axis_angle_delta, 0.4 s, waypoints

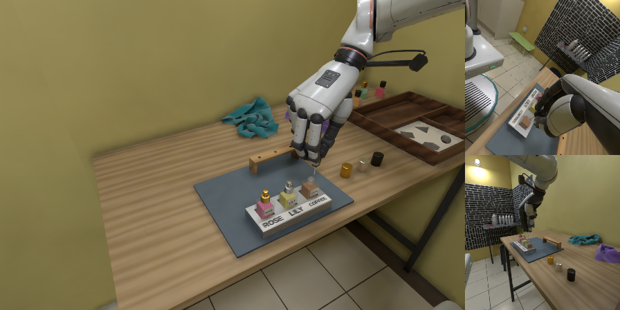R 493 -26 153, 1 1 -100, -17 98 1, 9, tips 21 48 176, 34 81 178, 8 76 178, -14 61 79, -31 60 72. Camera 112 348 513, 75 -33 -58, -42 -91 -3

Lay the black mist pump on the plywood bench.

position: 0.1 0.0 1.0; rotation: 0.23 0.97 -0.09 0.1; gripper: 0.0; thumb: 0.3 1.2 -0.3; index: -0.3 -1.2 -0.4; middle: 0.0 -0.1 0.0; ring: 0.0 0.0 -0.1; little: 0.1 -0.1 0.0
